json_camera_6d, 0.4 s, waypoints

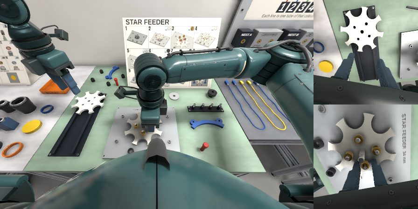R -18 70 388, -2 66 75, -1 -75 66, 25. L -291 -55 368, 0 67 75, 92 29 -25, 49. Base. Head 0 49. Camera 375, 0 -66 -75
{"right": {"position": [-0.018, 0.070, 0.388], "rotation": [-1.000, -0.005, -0.019, -0.008, -0.752, 0.659], "gripper": 0.025}, "left": {"position": [-0.291, -0.055, 0.368], "rotation": [0.381, -0.690, 0.615, 0.924, 0.285, -0.253], "gripper": 0.049}, "base": [0.000, 0.000, 0.000], "head": [0.001, 0.850]}

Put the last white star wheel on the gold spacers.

{"right": {"position": [-0.018, 0.070, 0.388], "rotation": [-1.000, -0.006, -0.018, -0.008, -0.752, 0.659], "gripper": 0.025}, "left": {"position": [-0.294, -0.050, 0.434], "rotation": [-0.048, -0.751, 0.658, 0.999, -0.036, 0.031], "gripper": 0.102}, "base": [0.000, 0.000, 0.000], "head": [-0.001, 0.848]}
